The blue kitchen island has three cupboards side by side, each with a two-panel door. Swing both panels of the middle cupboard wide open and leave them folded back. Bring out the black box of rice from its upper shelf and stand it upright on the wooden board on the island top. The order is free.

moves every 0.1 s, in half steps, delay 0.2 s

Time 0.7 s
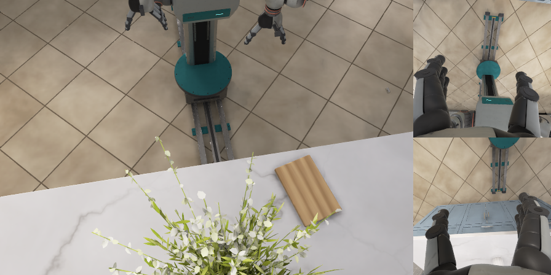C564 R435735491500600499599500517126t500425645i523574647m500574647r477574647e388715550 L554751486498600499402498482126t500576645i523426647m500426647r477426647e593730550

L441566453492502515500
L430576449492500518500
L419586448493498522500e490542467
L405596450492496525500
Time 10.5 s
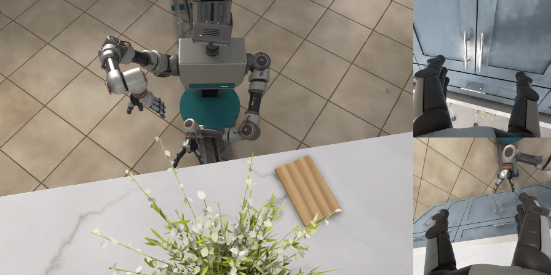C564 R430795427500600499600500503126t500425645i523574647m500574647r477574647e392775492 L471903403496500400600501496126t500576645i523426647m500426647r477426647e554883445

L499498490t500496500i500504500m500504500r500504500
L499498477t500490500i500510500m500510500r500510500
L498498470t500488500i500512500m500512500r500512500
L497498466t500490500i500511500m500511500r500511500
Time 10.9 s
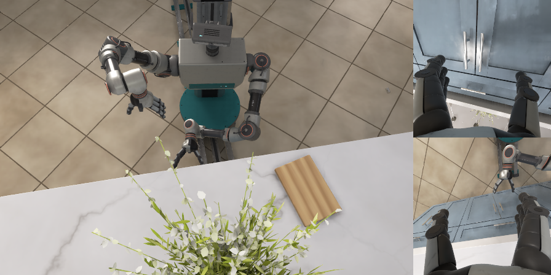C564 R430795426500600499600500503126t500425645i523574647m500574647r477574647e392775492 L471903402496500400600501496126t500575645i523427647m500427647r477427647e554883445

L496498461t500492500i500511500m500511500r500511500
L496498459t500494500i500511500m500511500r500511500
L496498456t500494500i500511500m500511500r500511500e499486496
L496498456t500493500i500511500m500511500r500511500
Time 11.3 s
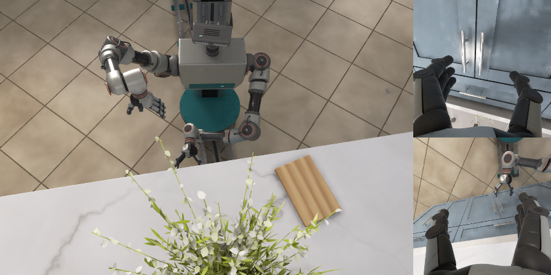C564 R430795426500600499600500503126t500425645i523574647m500574647r477574647e392775491 L470902395497500400600501497103t500562646i523442647m500442647r477442647e554882445

L497498460t500492499i500511500m500511500r500511500
L499498464t500492499i500511500m500511500r500511500
L498498467t500491500i500512500m500512500r500512500
L498498473t500490500i500512500m500512500r500512500
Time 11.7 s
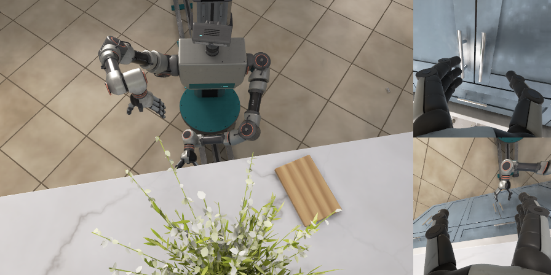C564 R430795426500600499600500503126t500425645i523574647m500574647r477574647e391775492 L470902385497500400600501497083t500555646i523455647m500455647r477455647e553879444

Lt500490500i500512500m500512500r500512500
L500500497t500490500i500505500m500505500r500505500
Lt500490500i500506500m500506500r500506500
Lt500488500
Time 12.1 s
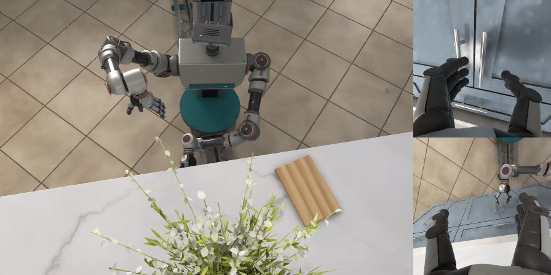C564 R430795426500600499600500503126t500425645i523574647m500574647r477574647e391775492 L469902380497500400600501497062t500547645i523467647m500467647r477467647e553879444

Lt500488500
Lt500496499i500503499m500503499r500503499
Lt500486496i500508498m500508498r500508498
L499500496t500498500i500500499m500500499r500500499
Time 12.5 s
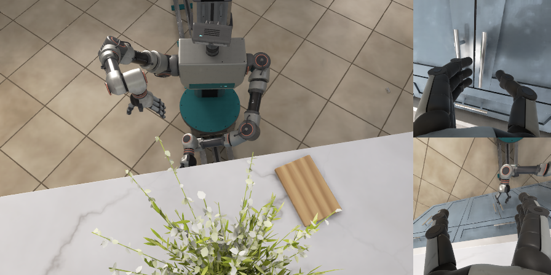C564 R430795426500600499600500503126t500425645i523574647m500574647r477574647e391775491 L469902380496500400600501496042t500533645i523474647m500474647r477474647e553879444

L498500486t500490498i500503499m500503499r500503499
L497498479t500502501i500496501m500496501r500496501e495490497
L496498474
L497500471t500503501
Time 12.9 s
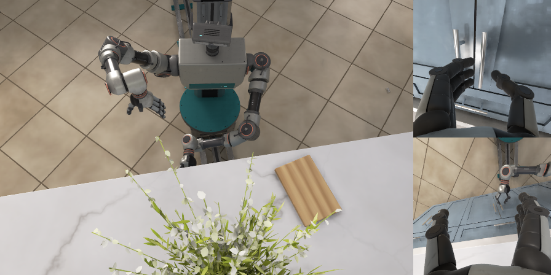C564 R430795426500600499600500503126t500425645i523574647m500574647r477574647e391775491 L469902379496500400600501496031t500526644i523478646m500478646r477478646e552879444

L497500469
L497498471
L498498476
L498500483
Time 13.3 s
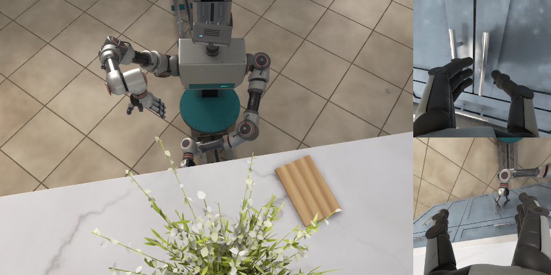C564 R430795426500600499600500503126t500425645i523574647m500574647r477574647e392775491 L469902372496500400600501496035t500527645i523475647m500475647r477475647e551877444

hold
hold
hold
Lt500498500i500503500m500503500r500503500
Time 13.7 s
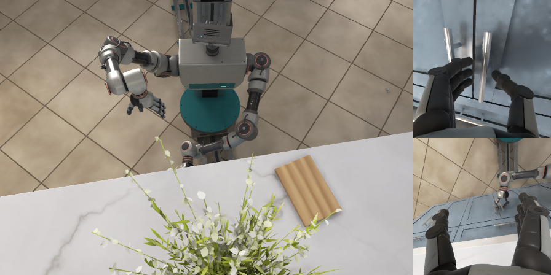C564 R430795426500600499600500503126t500425645i523574647m500574647r477574647e392775491 L468901368496500400600501496035t500527645i523475647m500475647r477475647e549877444

Lt500496500i500505500m500505500r500505500
Lt500496500
Lt500496500i500505500m500505500r500505500
Lt500496500i500505500m500505500r500505500
Lt500496500i500505500m500505500r500505500
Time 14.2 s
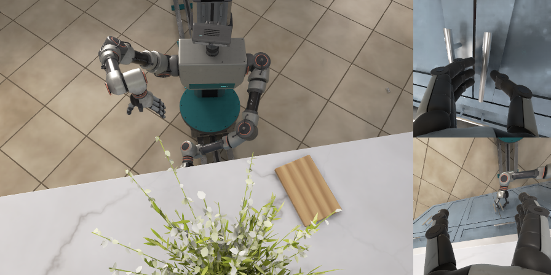C564 R430795426500600499600500503126t500425645i523574647m500574647r477574647e392775491 L468901368496500400600501496027t500524645i523479647m500479647r477479647e550877444

Lt500496500i500505500m500505500r500505500
Lt500496500i500505500m500505500r500505500
Lt500496500i500505500m500505500r500505500
Lt500496500i500505500m500505500r500505500
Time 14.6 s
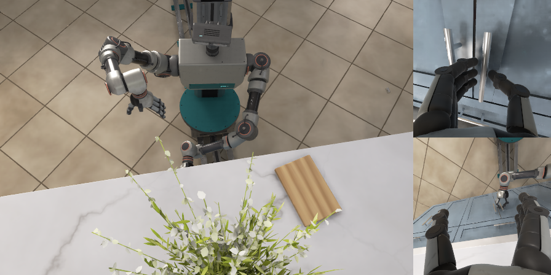C564 R430795426500600499600500503126t500425645i523574647m500574647r477574647e392775491 L468901368496500400600501496018t500520645i523485647m500485647r477485647e550877444

Lt500496500i500505500m500505500r500505500
Lt500496500i500505500m500505500r500505500
Lt500498500i500505500m500505500r500505500
Lt500500501i500503500m500503500r500503500
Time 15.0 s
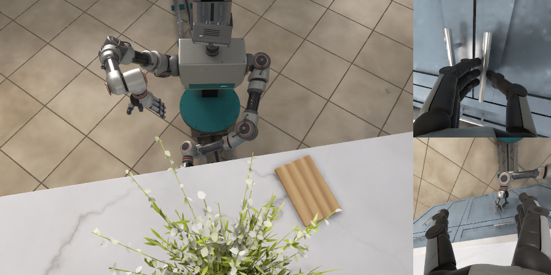C564 R430795426500600499600500503126t500425645i523574647m500574647r477574647e392775491 L468901368496500400600501496009t500516645i523489647m500489647r477489647e550877444

Lt500489495i500505497m500505497r500505497
Lt500478489i500510495m500510495r500510495
Lt500471483i500514492m500514492r500514492
Lt500477486i500511494r500511494
